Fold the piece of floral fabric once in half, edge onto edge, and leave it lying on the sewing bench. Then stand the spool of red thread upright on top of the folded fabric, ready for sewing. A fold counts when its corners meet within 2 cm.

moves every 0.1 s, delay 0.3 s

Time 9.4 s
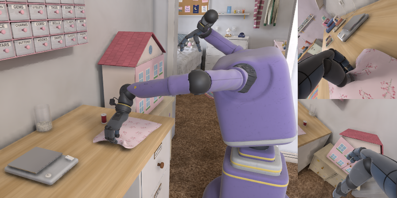C520 R557552605499600500408499538083t517489604i526592607m507592607e590532667 L461624477500600501546499589002t516476606i526459607m507458607e542563470

L502490500499501501500
L503485503498501502500
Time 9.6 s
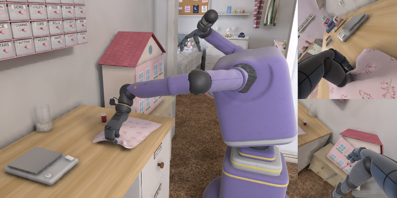C520 R557552605499600500408499538083t517489604i526592607m507592607e590532667 L461624477500600500546499589002t516476606i526459607m507459607e542563470

L504480507497500502500
L506478512496500502500
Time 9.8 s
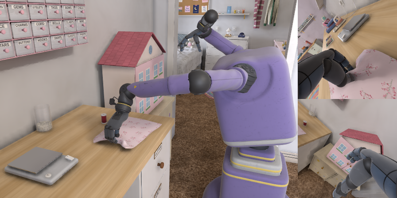C520 R557552605500600500408500538083t517489604i526592607m507592607e590532667 L461622477500600500546500589002t516476606i526459607m507458607e542562470

L509478517495500503500
L512478523494500503500
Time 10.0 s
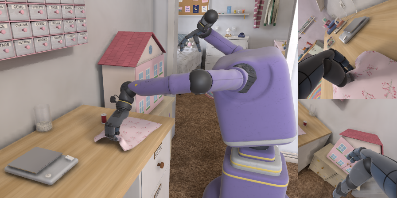C520 R557552605500600500408500538083t517489604i526592607m507592607e590532667 L461619478499600498547502588002t516476606i526458607m507458607e543562470

L515479528493500503500
L517483534493500504500
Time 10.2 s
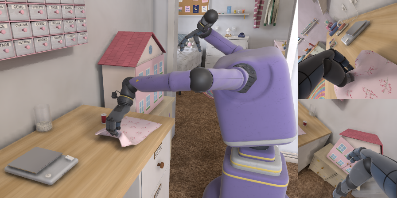C520 R557552605499600500408499538083t517489604i526592607m507592607e590532667 L462615480497600495547506588002t516476606i526458607m507458607e544560470

L519488537492500504500
L520496538492500504500m500509496
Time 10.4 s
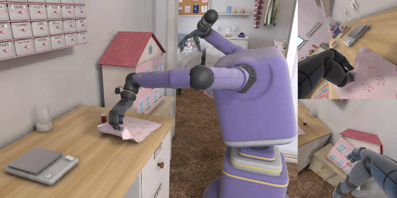C520 R557552605499600500408499538083t517489604i526592607m507592607e590532667 L465610485495599490546511588002t516476606i526458607m507458607e544558470

L519503538492500504500
L518510537492500504500
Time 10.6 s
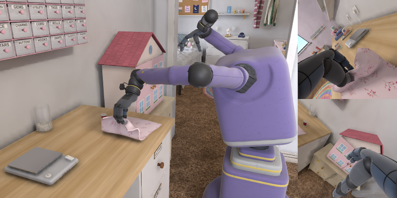C520 R557552605500600500408500538083t517489604i526592607m507592607e590532667 L468608491492599486546516587002t516476606i526458607m507458607e543556471

L517515534492500504500e482490534
L516517530492500503500e483489536
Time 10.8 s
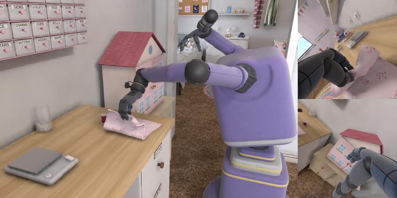C520 R557552605500600500408500538083t517489604i526592607m507592607e590532667 L473607500488597479545524586002t516476606i526458607m507458607e541554474

L514516526493500503500e484496534
L512514521495500503500
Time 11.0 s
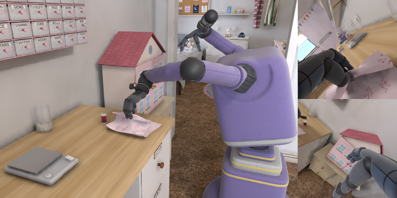C520 R557552605500600500408500538083t517489604i526592607m507592607e590532667 L477610508485595473544531584002t516476606i526458607m507458607e538553479

L510511518496500502500
L508506514
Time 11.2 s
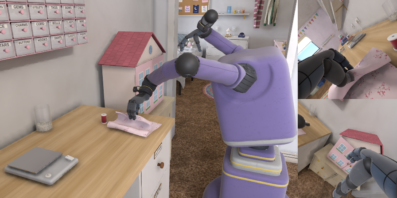C520 R557552605499600500408499538083t517489604i526592607m507592607e590532667 L480614514483593467544537582002t516476606i526458607m507458607e535550487

L506503510499500501500
L503500505
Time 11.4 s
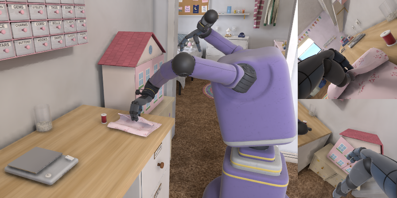C520 R557552605500600500408500538083t517489604i526592607m507592607e590532667 L482617517481592464543540581002t516476606i526458607m507458607e532551493

hold
hold
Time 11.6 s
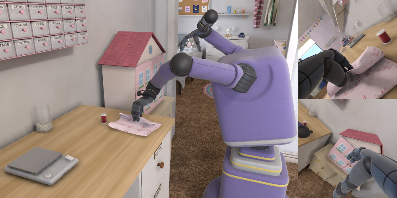C520 R557552605500600500408500538083t517489604i526592607m507592607e590532667 L484619520480591463542542580002t516475606i526458607m507458607e530551496

hold
hold
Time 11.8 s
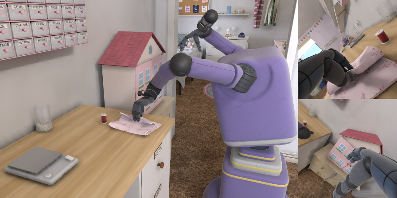C520 R557552605499600500408499538083t517489604i526592607m507592607e590532667 L484619521480590462542543580002t516475606i526458607m507458607e530552497

L502497502t502481494i500511493m500505496
L502495503t501495499i500494499m500491500
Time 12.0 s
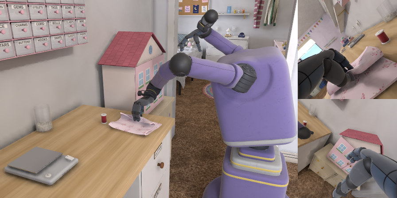C520 R557552605499600500408499538083t517489604i526592607m507592607e590532667 L484620521480590462542543580002t516475606i526458607m507458607e530552497

L502494504500500499500t501511500i500477500m500479500
L503494503t501518500i500475500m500476500
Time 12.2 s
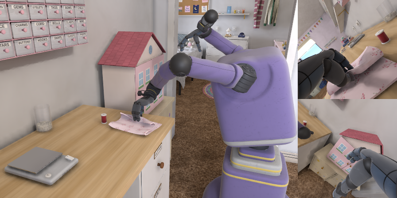C520 R557552605500600500408499538083t517489604i526592607m507592607e590532667 L484619521480590462542543580002t516475606i526458607m507458607e530552497

L503495503t500518500i500479499m500477499
L503495503i500487499
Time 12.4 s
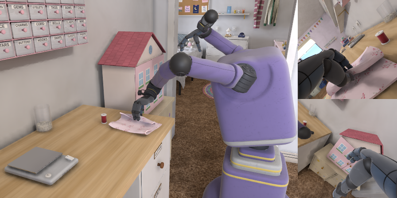C520 R557552605500600500408500538083t517489604i526592607m507592607e590532667 L484619522480591462542543580006t516474606i526453607m507453607e530551498

L502495503501500500500t500504500i500494499m500494499
L502496503503500499500
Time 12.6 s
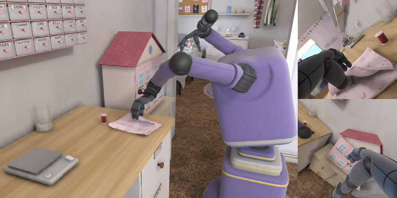C520 R557552605500600500408500538083t517489604i526592607m507592607e590532667 L485618522481591462543542580035t517486606i526436608m507436608e530551498

L503496503505500498500
L503495504507500497500
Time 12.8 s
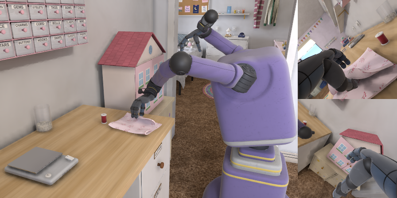C520 R557552605500600500408500538083t517489604i526592607m507592607e590532667 L485617523481591462543542580047t517491606i526429607m507429607e530550498

L504494505508500496500
L504495506509500495500
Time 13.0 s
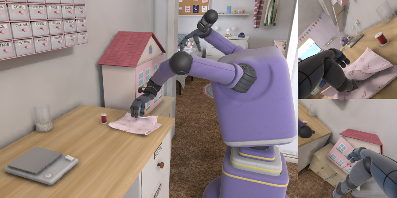C520 R557552605500600500408500538083t517489604i526592607m507592607e590532667 L485617524482592465543539581050t517493606i526427607m507427607e530550498

L505496509510500495500
L507496512511499495500
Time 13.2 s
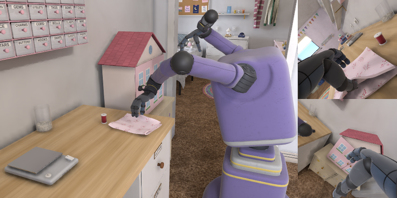C520 R557552605500600500408500538083t517489604i526592607m507592607e590532667 L486616525484594470544534583050t517493606i526427606m507427606e531550496

L509495515509500495500
L510492517508500496500
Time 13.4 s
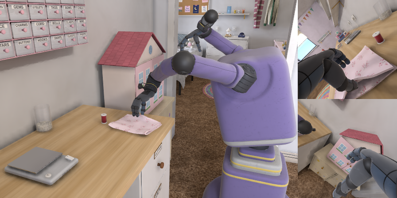C520 R557552605500600500408500538083t517489604i526592607m507592607e590532667 L486615526487596475545528585050t517493606i526427606m507427606e532549494

L510489519508500496500
L510486519508500496500
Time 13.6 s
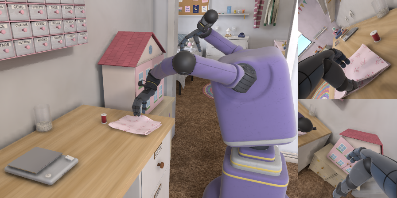C520 R557552605500600500408500538083t517489604i526592607m507592607e590532667 L488615529492599485546517587050t517493606i526427606m507427606e533549493

L509481517507500497500
L508479513505500498500
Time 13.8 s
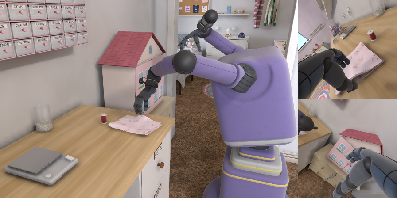C520 R557552605500600500408500538083t517489604i526592607m507592607e590532667 L490614532494599489546513588050t517493606i526427606m507427606e533548493

L505485507503500498500
hold
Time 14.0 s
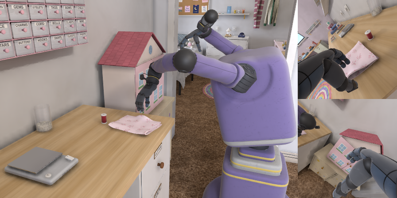C520 R557552605500600500408500538083t517489604i526592607m507592607e590532667 L492610537498600496547504588050t517493606i526427606m507427606e533547493

L501498500
hold
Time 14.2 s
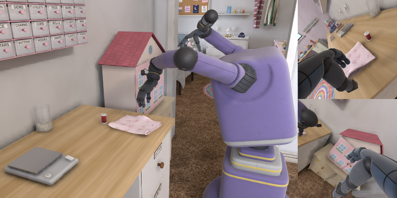C520 R557552605500600500408500538083t517489604i526592607m507592607e590532667 L493607540499600499547501588050t517493606i526427606m507427606e534545493

L500498500e497506501
L490498497500503501500t500495500i500503500m500502500e498505500
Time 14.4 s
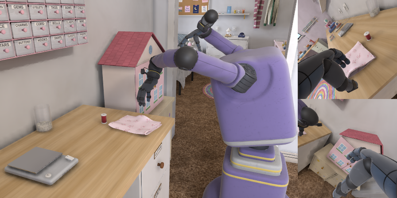C520 R557552605500600500408500538083t517489604i526592607m507592607e590532667 L494606540501600500547500588050t517493606i526427606m507427606e534544493

L478499493500507501500t500500499i500501500m500501500e499504499
L469498491500511500500t500495500i500504500m500502500e498506499
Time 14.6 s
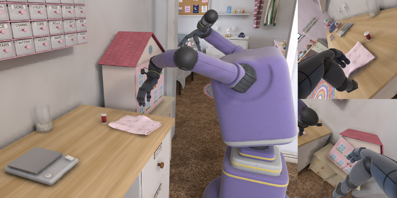C520 R557552605500600500408500538083t517489604i526592607m507592607e590532667 L494606540501600500547500588050t517493606i526427606m507427606e534544493

L463496489500513500500t500501500i500499500m500499500
L459495487500514501500i500499500m500499500
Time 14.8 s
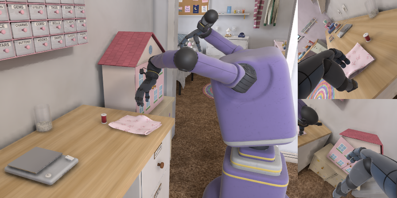C520 R557552605499600500408499538083t517489604i526592607m507592607e590532667 L492605540500600500548500588049t517492606i526427606m507427606e534546493

L456496486499514501500i500499500m500499500
L455495486499515501500
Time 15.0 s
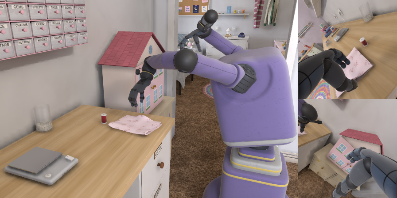C520 R557552605499600500408499538083t517489604i526592607m507592607e590533667 L483605537501600500557500582045t517490606i526429607m507429607e534547492

L455495487500515501500
L458497488500512501500
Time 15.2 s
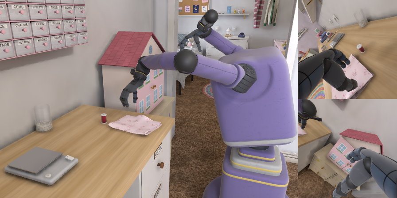C520 R557552605499600500408499538083t517489604i526592607m507592607e590532667 L473605535500600500565500576047t517491606i526428606m507428606e534547491

L462499491500508501500
L469500495500505501500
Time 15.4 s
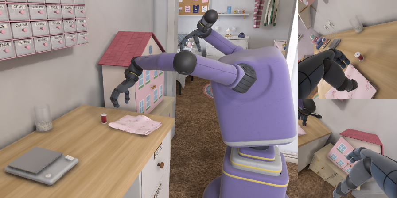C520 R557552605500600500408500538083t517489604i526592607m507592607e590533667 L463604532500600500573500568048t517491606i526428606m507428606e533548492

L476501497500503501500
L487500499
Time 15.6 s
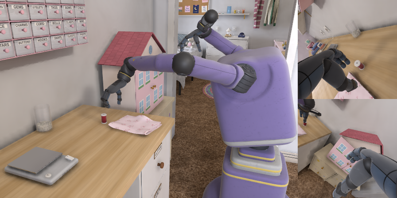C520 R557552605499600500408499538083t517489604i526592607m507592607e590532667 L456604530500600500578500563048t517491606i526428606m507428606e532550494

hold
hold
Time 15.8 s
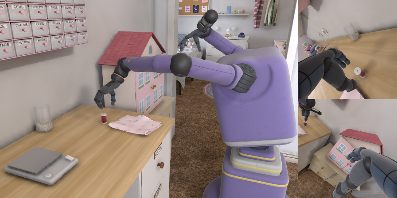C520 R557552605499600500408499538083t517489604i526592607m507592607e590532667 L447604529500600500581500559048t517491606i526428606m507428606e530552497

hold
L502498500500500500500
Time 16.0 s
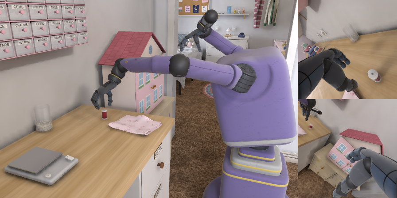C520 R557552605500600500408500538083t517489604i526592607m507592607e590532667 L444605529500600500581500559048t517491606i526428606m507428606e529553500

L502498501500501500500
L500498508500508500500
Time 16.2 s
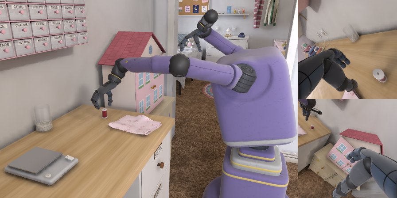C520 R557552605499600500408499538083t517489604i526592607m507592607e590532667 L444605529499600500581500559048t517491606i526428606m507428606e529553500

L499499515500515500500
L499500518500518500500
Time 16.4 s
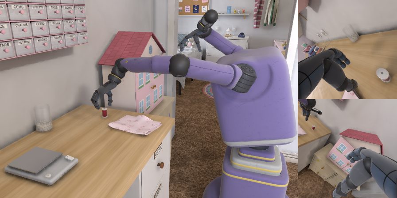C520 R557552605499600500408499538083t517489604i526592607m507592607e590532667 L444605529500600500581500559048t517491606i526428606m507428606e529553500

L499500518499518500500
L499500518499518500500
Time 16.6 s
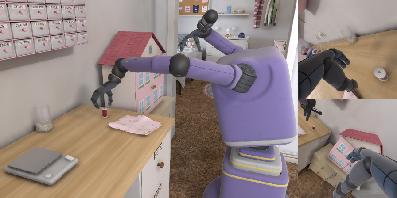C520 R557552605499600500408499538083t517489604i526592607m507592607e590532667 L444605531500600500585500552048t517491606i526428606m507428606e529553500

L499501517500518499500
L499503515500517499500
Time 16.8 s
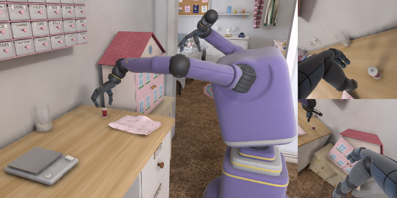C520 R557552605500600500408500538083t517489604i526592607m507592607e590532667 L443605535500600500592500540048t517491606i526428606m507428606e529553500

L499507513500514500500
L500514510500508500500
